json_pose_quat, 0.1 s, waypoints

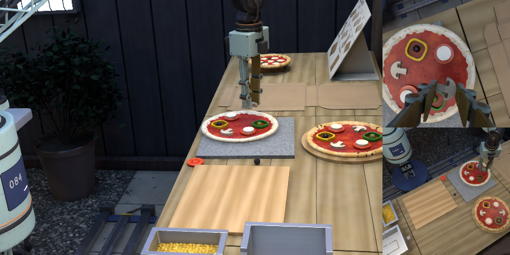R 747 520 97, -1 -2 -100, 45 89 -2, 40. Camera 973 -1309 780, -22 90 -39, 98 20 -8
{"arm": {"position": [0.747, 0.520, 0.097], "rotation": [0.003, -0.230, -0.973, 0.009], "gripper": 0.040}}

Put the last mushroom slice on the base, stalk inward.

{"arm": {"position": [0.744, 0.536, 0.075], "rotation": [0.001, -0.221, -0.975, 0.000], "gripper": 0.037}}
